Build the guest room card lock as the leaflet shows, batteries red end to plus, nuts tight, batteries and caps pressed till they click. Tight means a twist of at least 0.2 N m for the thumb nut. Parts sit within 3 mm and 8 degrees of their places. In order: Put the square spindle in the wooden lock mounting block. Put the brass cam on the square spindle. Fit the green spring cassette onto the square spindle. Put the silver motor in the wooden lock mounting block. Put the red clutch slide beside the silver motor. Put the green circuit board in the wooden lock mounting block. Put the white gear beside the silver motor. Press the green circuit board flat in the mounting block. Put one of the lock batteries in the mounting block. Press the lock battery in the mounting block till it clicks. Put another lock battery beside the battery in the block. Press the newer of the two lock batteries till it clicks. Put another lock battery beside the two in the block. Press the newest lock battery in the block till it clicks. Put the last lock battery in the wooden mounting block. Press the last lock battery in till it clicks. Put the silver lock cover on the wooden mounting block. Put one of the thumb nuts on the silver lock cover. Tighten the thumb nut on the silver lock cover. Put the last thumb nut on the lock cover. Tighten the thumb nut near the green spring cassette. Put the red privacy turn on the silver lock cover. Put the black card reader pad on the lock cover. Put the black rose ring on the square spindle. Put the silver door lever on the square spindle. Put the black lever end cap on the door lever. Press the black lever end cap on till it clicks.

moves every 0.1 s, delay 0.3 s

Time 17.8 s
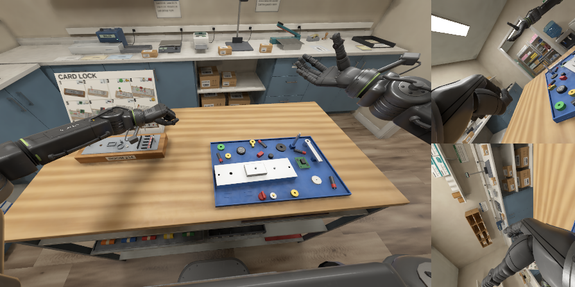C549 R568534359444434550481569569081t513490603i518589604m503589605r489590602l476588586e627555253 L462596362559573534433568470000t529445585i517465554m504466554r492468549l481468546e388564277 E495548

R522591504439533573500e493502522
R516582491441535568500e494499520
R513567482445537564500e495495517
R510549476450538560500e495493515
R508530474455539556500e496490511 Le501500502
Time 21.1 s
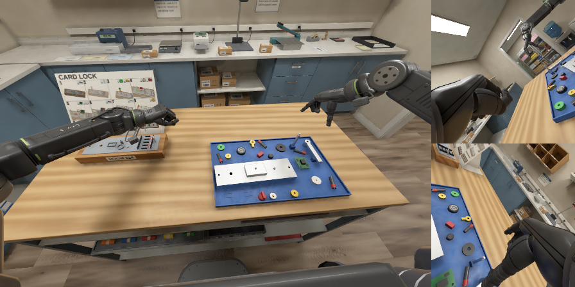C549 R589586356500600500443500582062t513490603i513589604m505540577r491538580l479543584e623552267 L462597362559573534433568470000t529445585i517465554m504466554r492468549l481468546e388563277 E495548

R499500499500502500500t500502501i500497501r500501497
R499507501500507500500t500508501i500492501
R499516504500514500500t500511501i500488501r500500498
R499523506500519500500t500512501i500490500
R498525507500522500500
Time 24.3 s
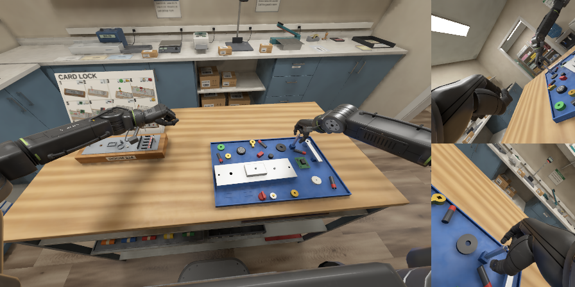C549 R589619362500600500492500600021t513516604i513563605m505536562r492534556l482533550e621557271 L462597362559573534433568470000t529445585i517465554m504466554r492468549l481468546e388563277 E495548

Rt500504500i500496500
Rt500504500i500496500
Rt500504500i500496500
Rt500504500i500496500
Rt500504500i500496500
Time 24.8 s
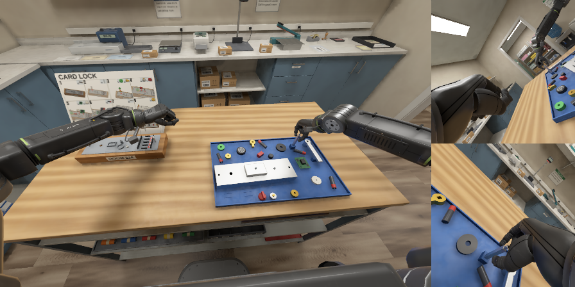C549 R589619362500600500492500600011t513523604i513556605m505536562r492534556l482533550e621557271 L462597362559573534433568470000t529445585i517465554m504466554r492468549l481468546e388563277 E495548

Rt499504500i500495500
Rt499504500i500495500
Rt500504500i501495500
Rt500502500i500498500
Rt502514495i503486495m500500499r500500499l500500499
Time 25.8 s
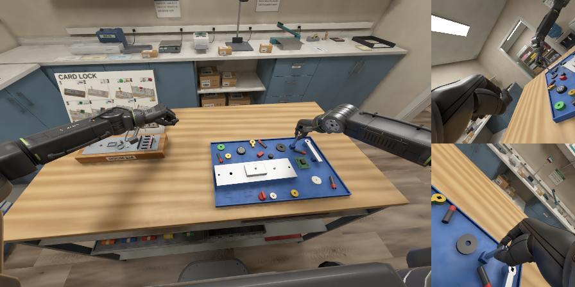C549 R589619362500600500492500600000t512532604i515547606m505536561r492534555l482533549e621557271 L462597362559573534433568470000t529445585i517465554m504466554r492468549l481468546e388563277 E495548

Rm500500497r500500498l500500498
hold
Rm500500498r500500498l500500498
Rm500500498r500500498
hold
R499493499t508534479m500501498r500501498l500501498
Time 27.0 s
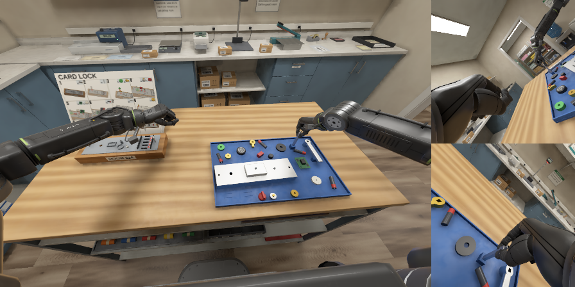C549 R589615362500600500492500600000t511533604i514547605m505538553r492534548l482534543e621557271 L462597362559573534433568470000t529445585i517465554m504466554r492468549l481468546e388563277 E495548

R499459499
R499469498
hold
Rt511533479r500501500
R499498499
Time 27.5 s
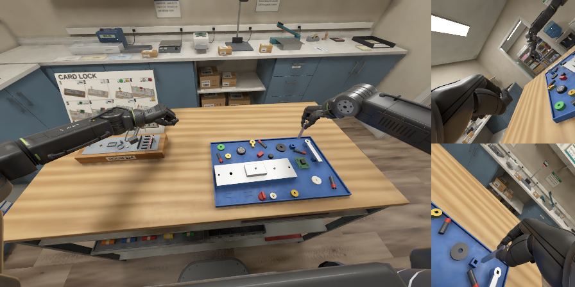C549 R589601362500600500492500600000t510533604i514546605m505538553r491535547l482535543e622554269 L462597362559573534433568470000t529445585i517465554m504466554r492468549l481468546e388563277 E495548

Rt517532480i507469478
Rt512523486i503488490
Rt507514492i500498500
Rt503483510i495524515m500498510r500498508l501498507
Rt504483510i496520513
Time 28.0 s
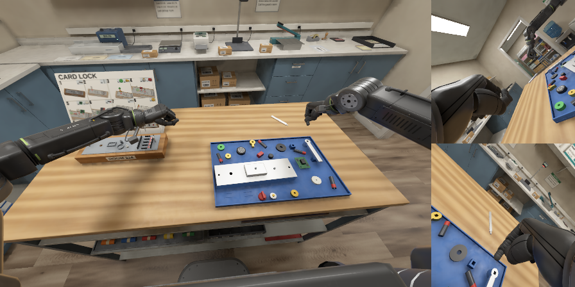C549 R589599362500600500492500600000t510550595i519521590m505539552r491536547l482535543e622553269 L462597362559573534433568470000t529445585i517465554m504466554r492468549l481468546e388563277 E495548

Rt504486507r500499507
Rt505494502i499508503
Rt506508496i501494496m500500499r500500499l500500499
Rt505505497i501497498m500500499
Rt504494503i499511505m500499508
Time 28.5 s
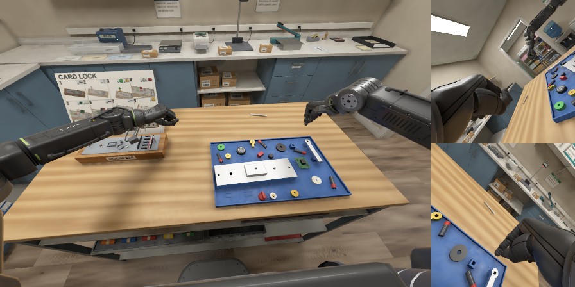C549 R589599362500600500492500600000t508543601i516533601m505537561r491534555l482533550e622553269 L462597362559573534433568470000t529445585i517465554m504466554r492468549l481468546e388563277 E495548

Rt503473507i499535509m499509529
Rt502461506i501550506m498534541r500500501l500500501
Rt500454502i503550503m499546536
Rt504470498i505528497m501543516r500500502
Rt504480497i503513497m502522503r500500501
Rt504490498m501511499
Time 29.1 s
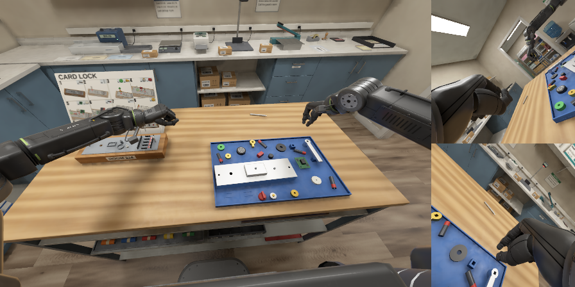C549 R589599362500600500492500600016t509523606i515560608m504545590r491534554l482533549e622553269 L462597362559573534433568470000t529445585i517465554m504466554r492468549l481468546e388563277 E495548

hold
hold
B499499502
B498496510
B496491521
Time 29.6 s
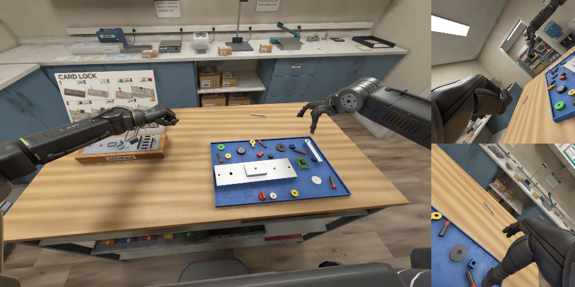C549 R589599362500600500492500600081t513490603i520589604m505589606r491534555l482533550e622553269 L462597362559573534433568470000t529445585i517465554m504466554r492468549l481468546e388563277 E495548

B493487534
B491482545
B489478554
B488474563
B487472570
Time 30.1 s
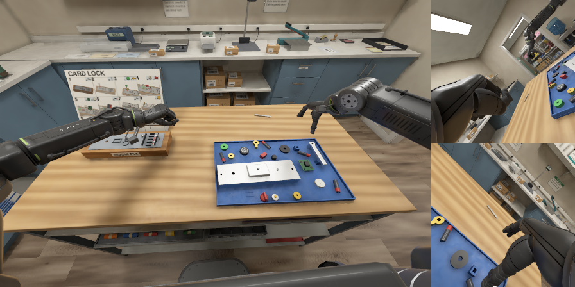C549 R589599362500600500492500600081t513489603i520589604m505589605r491534555l482533550e622553269 L462597362559573534433568470000t529445585i517465554m504466554r492468549l481468546e388563277 E495548

B486469576
B485468580
B485467583
B485466583
B485466582
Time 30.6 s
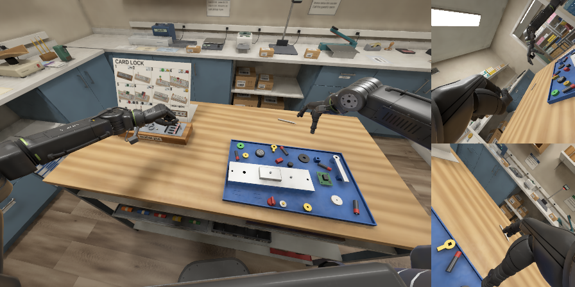C549 R589598362500600500492500600081t513489603i520589604m505589605r491534555l482533550e622553270 L462597362559573534433568470000t529445585i517465554m504466554r492468549l481468546e388563277 E495548

B485468579
B486471574
B487473567
B489476559
B490480550
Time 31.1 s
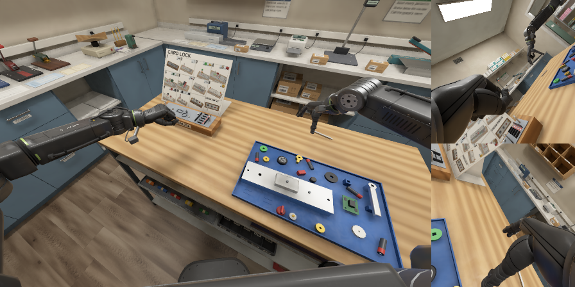C549 R589599362500600500492500600081t513489603i520589604m505589605r491534555l482533550e621553270 L462597362559573534433568470000t529445585i517465554m504466554r492468549l481468546e388563278 E495548

B492484540
B494488529
B497493517
hold
hold
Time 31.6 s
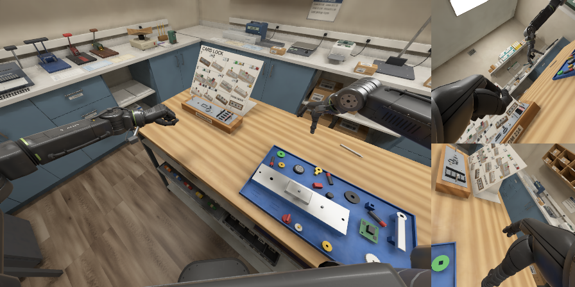C549 R589599362500600500492500600081t513489603i520589604m505589605r491534555l482533550e621553271 L462597362559573534433568470000t529445585i517465554m504466554r492468549l481468546e388563276 E495548

hold
hold
hold
hold
hold
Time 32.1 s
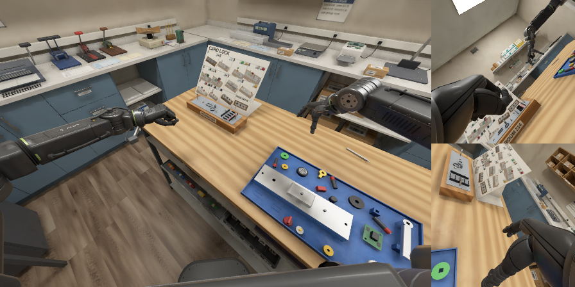C549 R589599362500600500492500600081t513489603i520589604m505589605r491534555l482533550e622553269 L462597362559573534433568470000t529445585i517465554m504466554r492468549l481468546e388563277 E495548

hold
R517507495500507500500t500501501i500499501m500499500
R535514491500514500500t500507501i500493501m500493500
R551520487500521500500t500511501i500488501m500488500
R558521486500523500500t500512501i500490500m500488500
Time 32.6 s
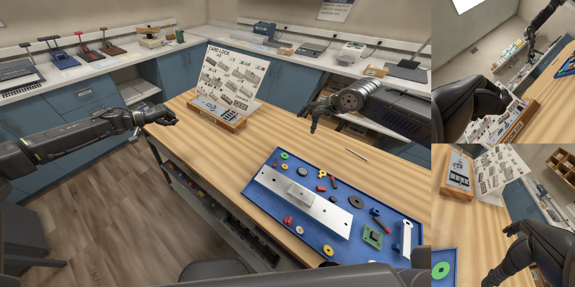C549 R589599362500600500492500600081t513489603i520589604m505589605r491534555l482533550e622553269 L462597362559573534433568470000t529445585i517465554m504466554r492468549l481468546e388563277 E495548

R559520487500523500500m500488500
R558520488500523499500t500505499i501493499m500488500
R557519488500523499500t500504499i501489500m500488500
R556519487500523499500t500508499i500489500m500488500
R556520487500523499500t500510500i500488500m500495500
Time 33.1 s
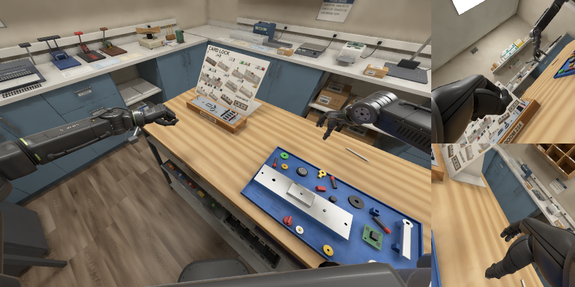C549 R610606358499600500520501598059t513503606i519576606m505573605r491534555l482533550e624555263 L462596362559573534433568470000t529445585i517465554m504466554r492468549l481468546e388563277 E495548

R556520488500523499500t500510500i500495500m500495500
R558521488500523499500t500503500i500499500m500499500
R559522488501523499500t500509499i499495499m500493499r500500499
R559523487501523499500t500501500i500498500m500499500r501500500
R558523486501523499500t500502500i500499500m500499500r501500500
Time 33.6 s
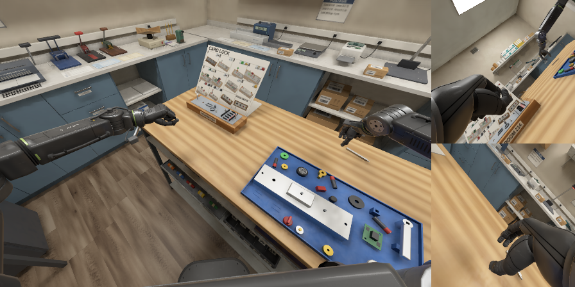C549 R633615353499600500550501587034t513514605i520561606m505561605r491534555l482533550e626557258 L462597362559573534433568470000t529445585i517465554m504466554r492468549l481468546e388563277 E495548

R557521486500523499500t501512497i500494499m500495498r500500499l500500499
R553518488500522499500t500502500i500501500m500501500r499500500l500500501e494504519
R537512492500516499500i500501500l500500501
R520505496r500500501
hold
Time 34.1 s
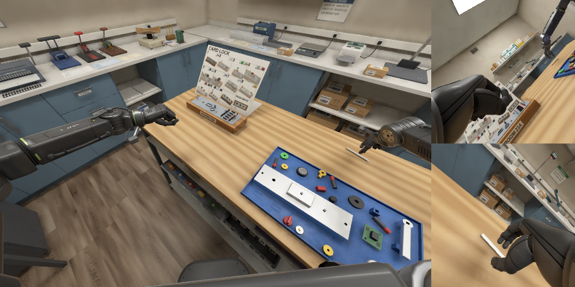C549 R655624349499600500573500569025t513520604i520558605m505557605r492534555l482533550e625559260 L462597362559573534433568470000t529445585i517465554m504466554r492468549l481468546e388563277 E495548

hold
hold
hold
hold
hold
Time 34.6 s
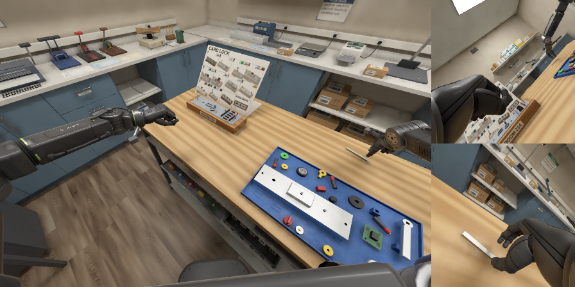C549 R664627347500600500582500558026t513520605i520559605m505559605r492534556l482533550e624559264 L462597362559573534433568470000t529445585i517465554m504466554r492468549l481468546e388563277 E495548

R498498500
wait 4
R500506499
R500513499
R501519499
R501520499
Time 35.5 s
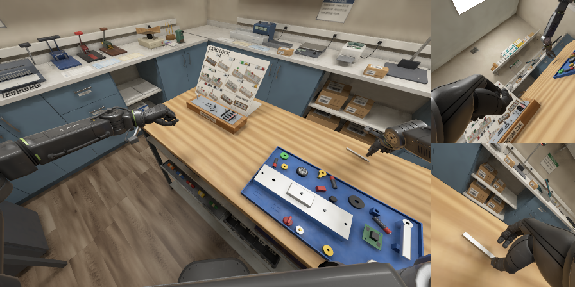C549 R664627347500600500582500558026t513520605i520559605m505559605r492534556l482533550e624559264 L462597362559573534433568470000t529445585i517465554m504466554r492468549l481468546e388563277 E495548

R500516499
R499512499
R500508499
R500506499
hold
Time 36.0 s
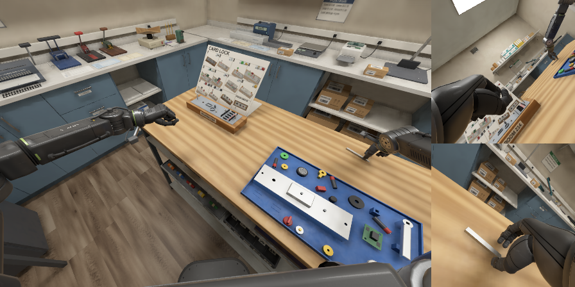C549 R665634347500600500582500558026t513520605i520559605m505559605r492534556l482533550e622562267 L462597362559573534433568470000t529445585i517465554m504466554r492468549l481468546e388563277 E495548

hold
hold
hold
Rt500505500i500496500m500495500
hold
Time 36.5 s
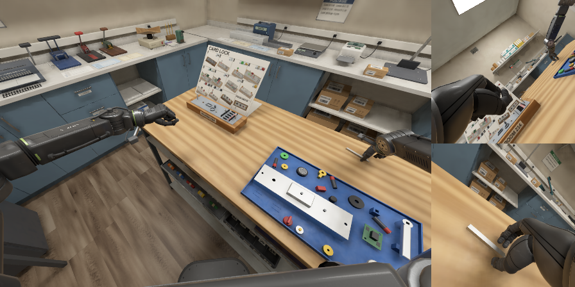C549 R665636347500600500582500558026t513520604i520559605m505559605r492534556l482533550e622563268 L462597362559573534433568470000t529445585i517465554m504466554r492468549l481468546e388563278 E495548

Ri500495500m500495500
Rt500506500i500495500m500495500
Ri500495500m500495500
Rt500506500i500495500m500495500
Rt501507499i500495500m500495500
Rt501508499i500495500m500495500
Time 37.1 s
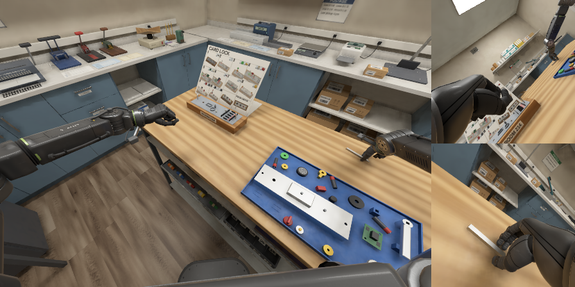C549 R665636348500600500582500558018t512522605i520553605m505553605r492534556l482533550e622563268 L462597362559573534433568470000t529445585i517465554m504466554r492468549l481468546e388563278 E495548

Rt500508499i500495500m500495500
Ri500495500m500495500
Rt501506498i499498499m500498498l500500499
Rt501512496i498496498m500496497r500500498l500500498
R500501499t502517493i498494496m500494495
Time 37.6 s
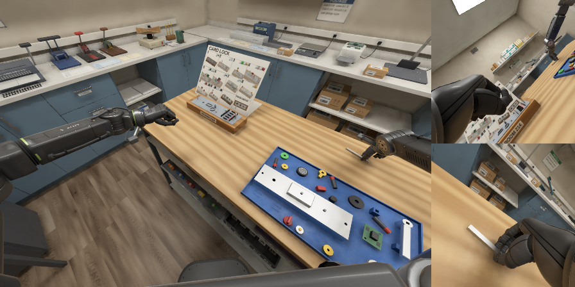C549 R665636348500600500582500558006t512528605i520546606m505546606r492534556l482533550e622563268 L462597362559573534433568470000t529445585i517465554m504466554r492468549l481468546e388563278 E495548

Rm500494497r500500497l501500498
R500499499t502516494i499492497m499493497l501500498
R500499499r500500498
R501498499m499492496r500500498l500500498
R500496498
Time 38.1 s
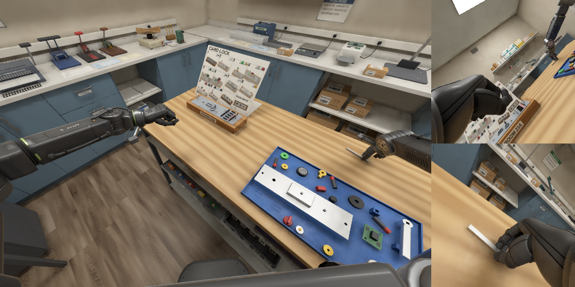C549 R665636348500600500582500558003t513530604i520546605m506545605r492534554l482533548e622563268 L462597362559573534433568470000t529445585i517465554m504466554r492468549l481468546e388563278 E495548

R500492498r500500498l500500498
R499489498
R499488499r500500498l500501498
hold
R499495499
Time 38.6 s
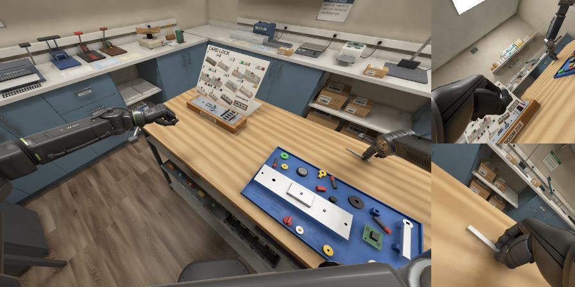C549 R665635347500600500582500558003t513530604i520545605m505545605r492534551l482533546e622562267 L462597362559573534433568470000t529445585i517465554m504466554r492468549l481468546e388563277 E495548

Rr500501499l500501499
hold
hold
hold
Rr499501499
R499498498
